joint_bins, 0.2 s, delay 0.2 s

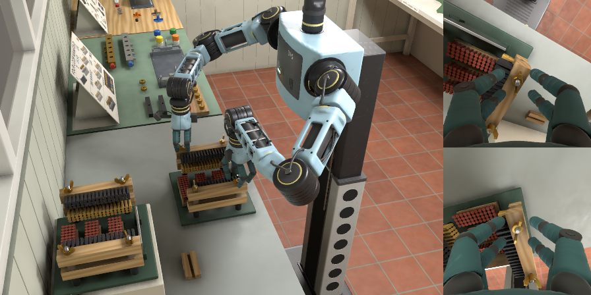R joints 60 35 -76 103 -115 91 -12, 438 -109 151, 0 -1 -100, -24 -97 1, 34, tips 19 -25 131, 19 25 131, -19 25 131, -19 -26 131. L joints 51 45 -80 132 58 -94 19, 301 111 150, 0 0 -100, -43 90 0, 35, tips 19 26 131, 19 -25 131, -19 -26 131, -19 26 131. Torso joints 865. Base. Camera 622 1228 1115, -19 -79 -59, -97 24 -1

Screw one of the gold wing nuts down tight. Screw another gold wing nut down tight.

136 129 119 128 133 123 41 79 128 128 128 128 128 128 128 128 128 128 128 128 114 125 141 128 121 120 212 82 128 128 128 128 128 128 128 128 128 128 128 128 128 128 128 128
